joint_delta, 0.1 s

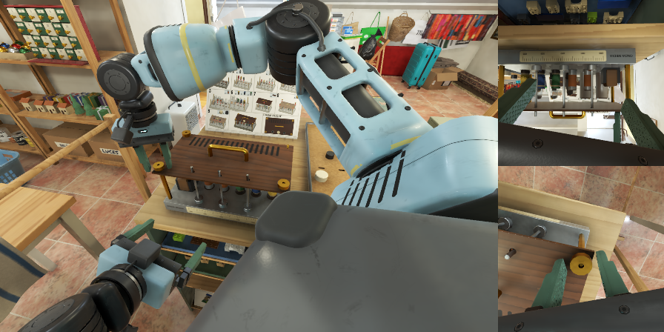R joints -36 143 56 84 115 -78 78, 570 -266 1006, -1 0 -100, 65 76 0, 39. L joints 105 15 -99 116 -157 39 -130, 411 -170 955, 33 -83 -45, 94 26 20, 110. Torso joints 416. Base. Head -55 40. Camera 158 -70 1333, 44 -63 -64, -82 -57 0

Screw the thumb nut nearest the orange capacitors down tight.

R492496514501489492350500 B500500500 E500500
